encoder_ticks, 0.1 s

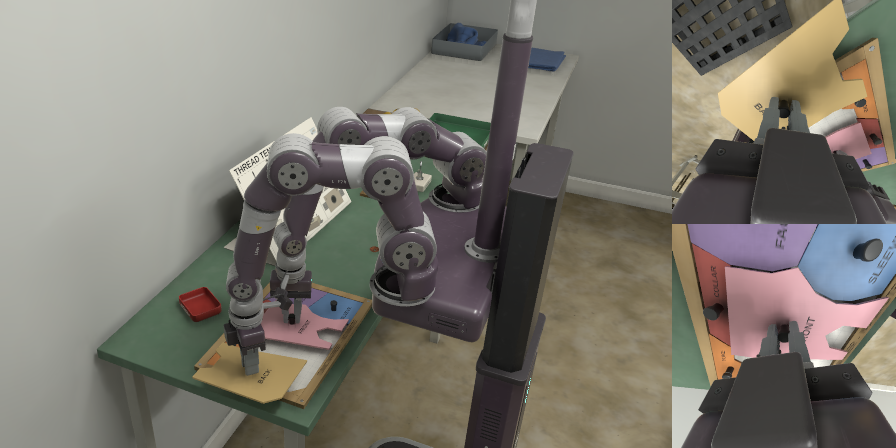R joints -44 58 11 92 0 19 111, 359 102 47, 0 0 -100, -92 -39 0, 17. L joints 26 17 57 91 0 15 19, 341 328 89, 0 0 -100, 72 -70 0, 17. Torso joints 802. Base. Camera -264 1251 1122, 35 -78 -53, -91 -41 1
1546,2702,2178,3095,2047,2265,3311,17,2348,2246,2695,3084,2052,2217,2267,17,802,0,0,2048

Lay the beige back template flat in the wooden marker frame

1545,2706,2178,3092,2047,2264,3312,0,2348,2245,2695,3084,2053,2217,2266,1,802,0,0,2048
